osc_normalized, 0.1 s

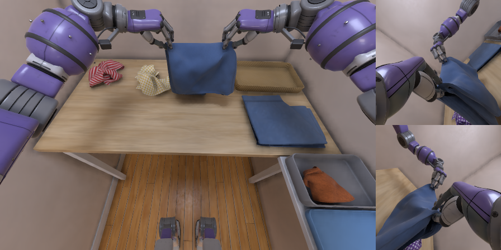R 638 -138 1073, 34 47 -81, 0 86 50, 1, tips 17 37 123, 25 53 125, 5 51 124, -10 43 56. L 640 68 1072, 35 -47 -81, 0 87 -50, 1, tips 14 -35 124, 23 -51 125, 4 -51 125, -10 -43 56. Base. Head 0 57. Camera 152 0 1313, 54 0 -84, 0 -100 0

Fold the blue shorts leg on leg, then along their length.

[0.000, 0.000, 0.000, 0.000, 0.000, 0.000, 1.00, 0.000, 0.000, 0.000, 0.000, 0.000, 0.000, 0.000, 0.000, 0.000, 0.000, 0.000, 0.000, 0.000, 0.000, 0.000, 0.000, 0.000, 0.000, 1.00, 0.000, 0.000, 0.000, 0.000, 0.000, 0.000, 0.000, 0.000, 0.000, 0.000, 0.000, 0.000, 0.000, 0.000, 0.000, 0.000, 0.000]
